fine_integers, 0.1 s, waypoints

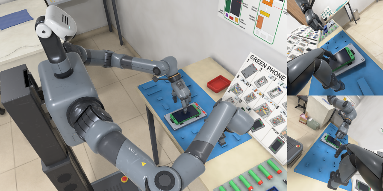R 521 -281 111, -1 0 -100, 15 99 0, 30, tips 17 14 108, 27 78 110, 6 44 75, -13 40 67. L 520 -4 40, 3 -2 -100, -15 99 -2, 50, tips 17 -1 124, 28 -91 125, 6 -44 75, -13 -40 67. Base. Camera 71 -788 981, 23 69 -69, 91 -41 -11
52085,-28134,11076,-2332,-31235,42,2995,1705,1448,10825,2683,7826,10975,560,4361,7480,-1310,4012,6662,51992,-424,4047,-2418,31073,-311,4980,1674,-123,12359,2758,-9078,12500,560,-4426,7461,-1313,-4046,6664,0,0,0

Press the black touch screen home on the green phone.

52213,-28261,11096,-2326,-31281,-84,3035,1623,1397,10826,2676,7828,10896,560,4362,7490,-1330,4000,6575,51992,-424,5447,-2430,31076,-163,4993,1607,-214,12352,2744,-9132,12504,560,-4428,7473,-1334,-4032,6580,1,-1,-5
